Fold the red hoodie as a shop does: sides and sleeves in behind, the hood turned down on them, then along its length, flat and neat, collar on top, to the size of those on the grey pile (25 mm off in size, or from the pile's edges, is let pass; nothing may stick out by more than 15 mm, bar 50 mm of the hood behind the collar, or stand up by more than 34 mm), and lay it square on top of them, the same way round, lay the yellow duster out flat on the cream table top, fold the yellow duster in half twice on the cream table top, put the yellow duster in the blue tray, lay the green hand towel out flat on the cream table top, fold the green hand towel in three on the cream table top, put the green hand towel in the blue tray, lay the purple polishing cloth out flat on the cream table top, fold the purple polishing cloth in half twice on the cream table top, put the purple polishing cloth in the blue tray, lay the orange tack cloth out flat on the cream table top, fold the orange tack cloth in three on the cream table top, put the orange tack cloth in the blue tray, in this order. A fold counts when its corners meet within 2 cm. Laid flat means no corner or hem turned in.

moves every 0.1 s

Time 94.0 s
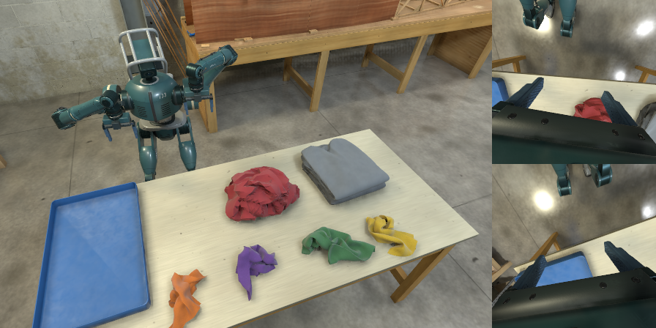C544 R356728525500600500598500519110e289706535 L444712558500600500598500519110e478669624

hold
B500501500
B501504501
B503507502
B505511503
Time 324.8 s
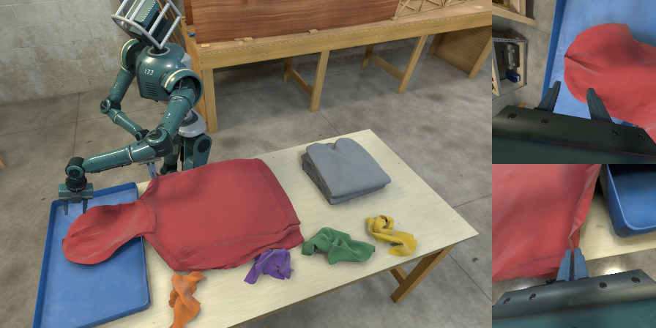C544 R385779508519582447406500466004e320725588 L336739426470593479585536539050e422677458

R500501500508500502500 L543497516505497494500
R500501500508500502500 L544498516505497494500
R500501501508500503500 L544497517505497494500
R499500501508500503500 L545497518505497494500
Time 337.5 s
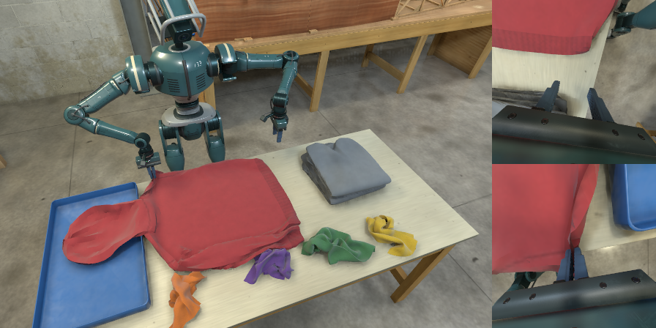C544 R383779509506598483406500466004e311696526 L540738540500600500476500597054e558672612

L467529503500497500500
L467528503500497500500
L468527504500498500500
L468528504500498500500
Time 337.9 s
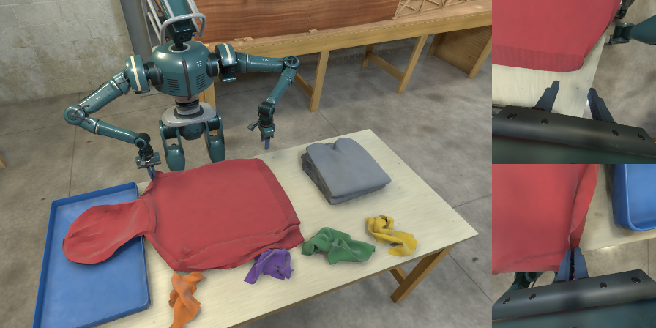C544 R383779509506598483406500466004e311696526 L524753541500600500472500596055e558676605

L468528505500497500500
L468528505500497500500
L470526504
L481515502500499501500
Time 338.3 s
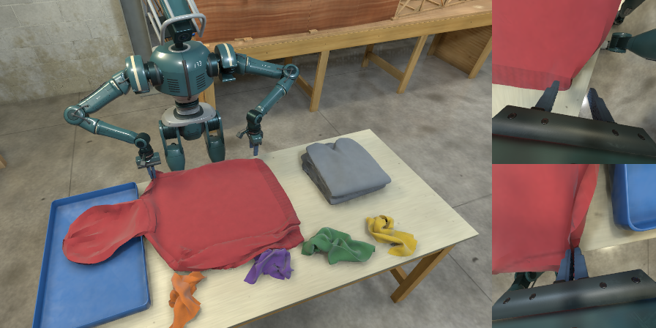C544 R383779509506598483406500466004e311696526 L510765543501600500468500595055e556683596

L493504501
hold
hold
L495519495499500499503e496507486
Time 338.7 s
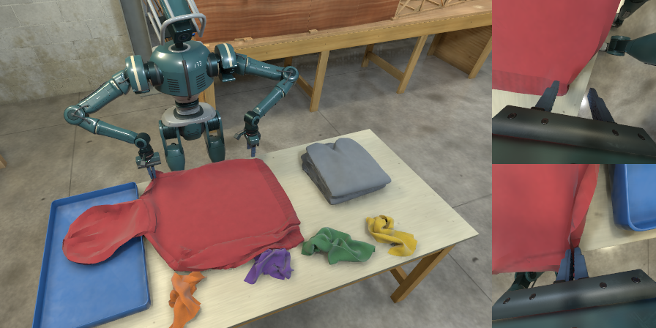C544 R383779509506598483406500466004e311696526 L508766543500600500468500595055e556684595

L489536491
L491531493500500500495
L496520498
L499515500
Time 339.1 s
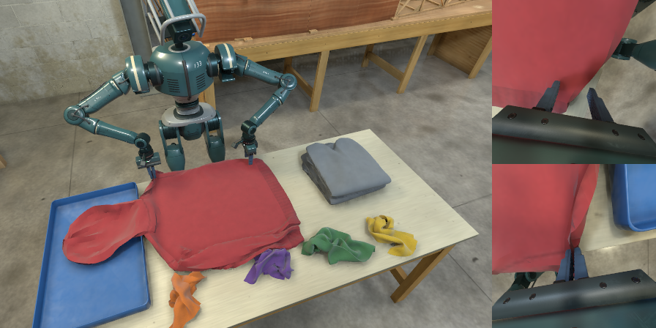C544 R383779509506598483406500466004e311696526 L505779540501600500468500595052e553690587

L500513500
L501508500
hold
hold
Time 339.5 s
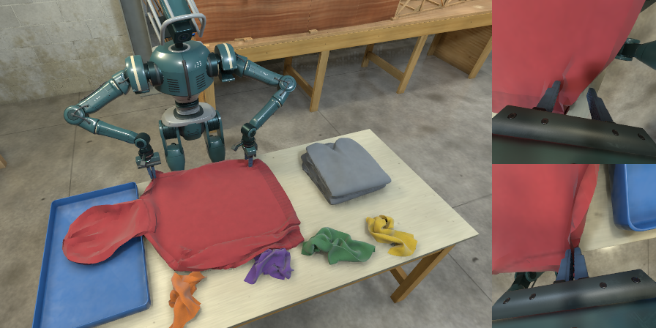C544 R383779509506598483406500466004e311696526 L505782541501600499468501595052e553692587

hold
hold
hold
L500502500
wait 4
L500502499500500500487
L501501496
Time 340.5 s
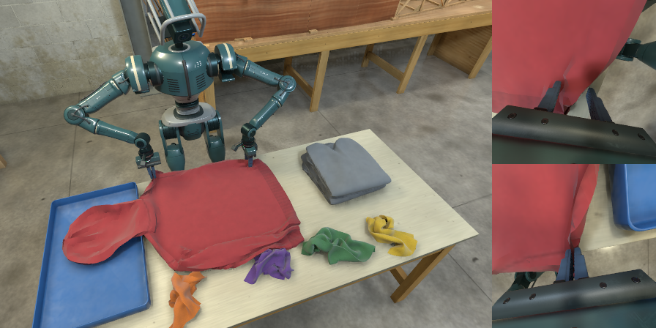C544 R383779509506598483406500466004e311696526 L505783540501600499468501595045e553692587

L502501494501500500477
L502502494
L502502494500500501490
L503501494500500501490
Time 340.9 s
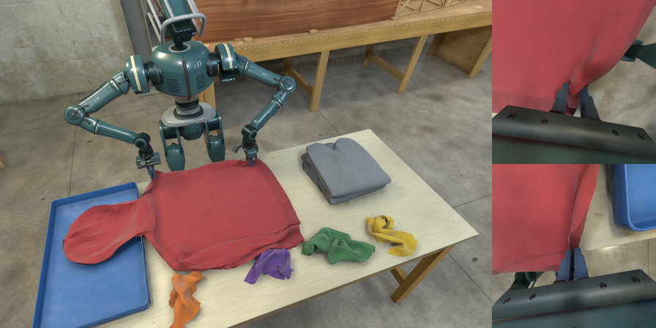C544 R383779509506598483406500466004e311696526 L506783537501600499468501595018e552692585

L503502494500500500490
L502502495501500500492
L502502496501500500494
L501502498500500500495
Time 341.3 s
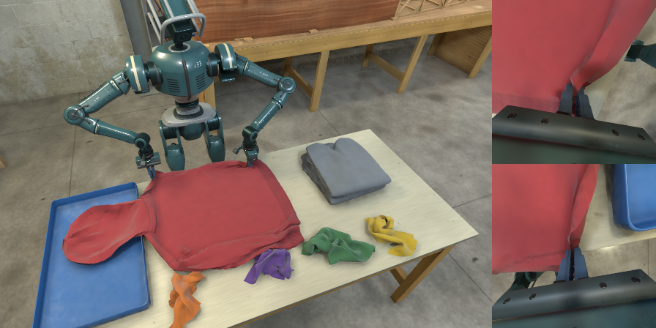C544 R383779509506598483406500466004e311696526 L507783535501600500468500595008e552692584

L501501499
hold
hold
R501490495503500501500 L502498499502500500500
R503480491506501502500 L503494499505500501500
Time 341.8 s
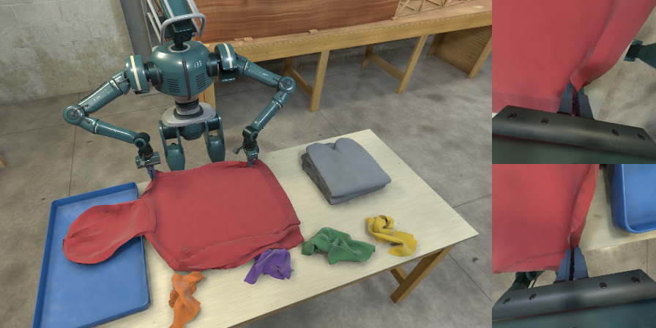C544 R384776508505599486406500467004e311695526 L507782535500600502468498595007e552692584

R503476490508501503500 L503491499506500502500
R503477491508500503500 L503490499506500502500
R503477491508500502500 L503490498506500502500
R503479489507501502500 L502490498507500502500
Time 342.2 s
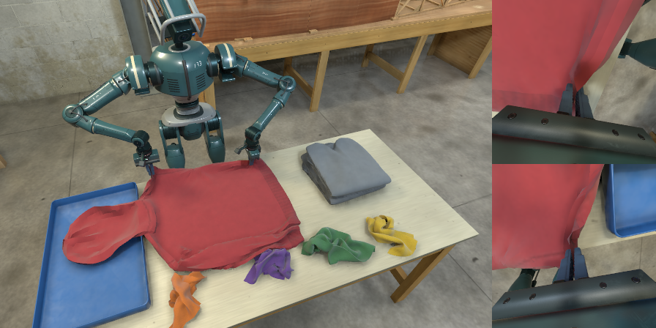C544 R385767504502600497406500467004e313693522 L508778534497599510468490594007e552690582

R505486483508501503500 L503492495509500503500
R508493478510500503500 L504494491510500503500
R510497476510499503500 L504495489511500503500
R509497476510500504500 L504494489512500504500
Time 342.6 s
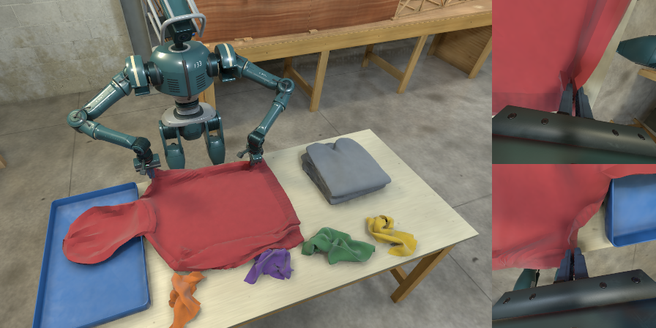C544 R389763495496599513405501468004e320695515 L510775531492596527469472591007e550690576

R507498476510500504500 L505494489512500504500
R507501475509500503500 L505495489511500503500
R508509476508500503500 L505500488511500503500
R508517477508500503500 L505505487510500503500
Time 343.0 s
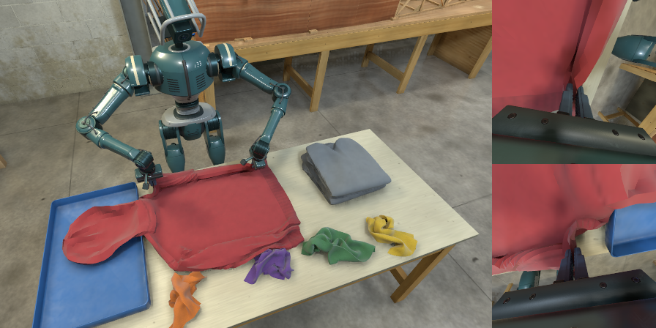C544 R393765484491596527405500468004e332698507 L512774525486589543471455584007e545692567

R507521477507500502500 L504508487510500503500
R507521477507500502500 L504509487510500503500
R507520477507500503500 L504509487510500503500
R507519478506500503500 L504508488509500503500
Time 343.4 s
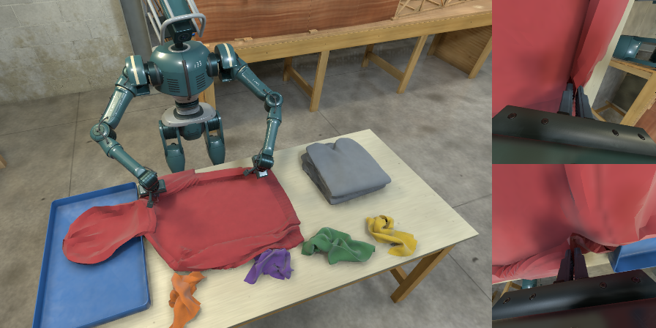C544 R396774474488591539405501468004e347703502 L513778519481581556474441576007e535697556

R503511487503500502500 L503505493505500501500
L501501497502500500500
hold
hold
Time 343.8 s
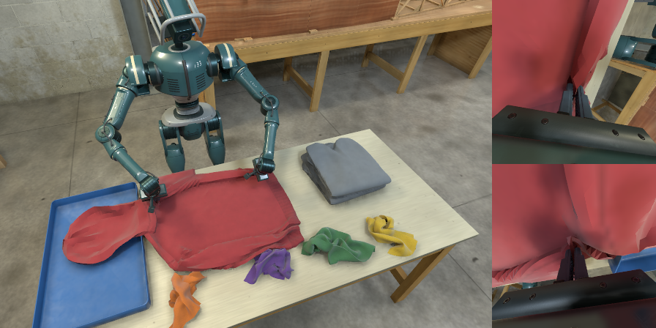C544 R396776472487591540405500468004e353704501 L514778518480579558474438574007e530699552

R500501499 L501501500
hold
hold
hold
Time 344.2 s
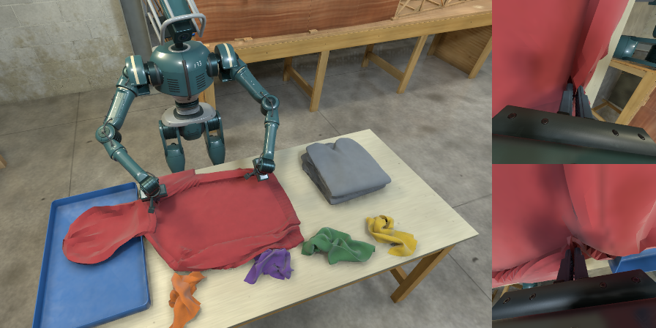C544 R397776472487591540405500468004e353704501 L514778518480579558474438575007e530699552

hold
hold
hold
hold
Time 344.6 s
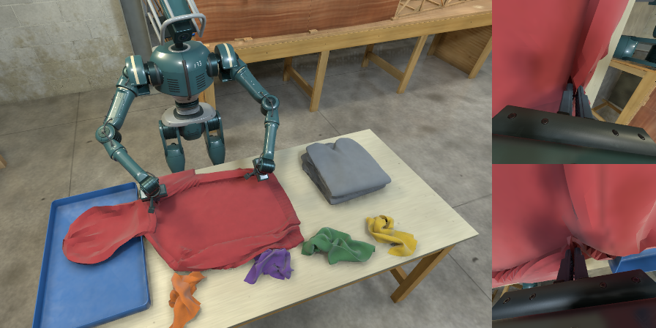C544 R397776472487591540405500468004e353704501 L514778518480579558474438575007e530699552

hold
hold
hold
hold
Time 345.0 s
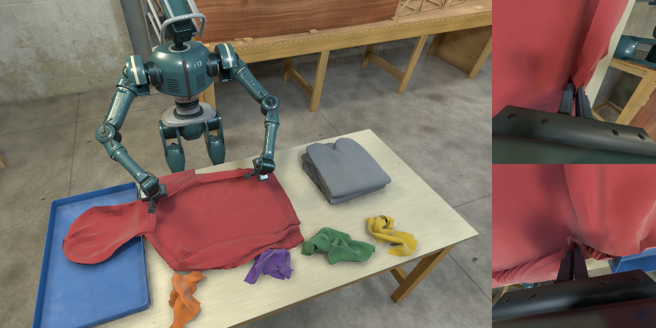C544 R397776472487591540405500468004e353704501 L514778518480579558474438575007e530699552

hold
hold
hold
hold
